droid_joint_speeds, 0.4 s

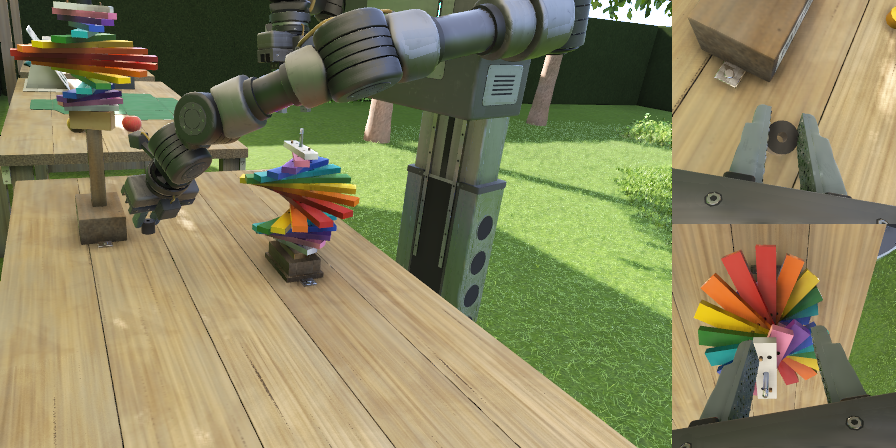R joints 113 12 -95 131 -67 12 123, 363 -34 277, 1 17 -99, -100 2 0, 42. L joints 80 -7 -119 56 -20 21 -103, 584 -160 62, 0 -67 -74, -100 1 0, 21. Torso joints 775. Base. Camera 952 721 427, -64 -68 -36, -74 66 9

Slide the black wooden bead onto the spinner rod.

[0.44, 0.34, -0.14, 0.11, -0.15, 0.54, -1.45, 0.62, 0.39, 0.19, 0.02, 0.40, -0.08, 0.36, -0.15, 1.00, -0.002, 0.000, 0.000, 0.000]
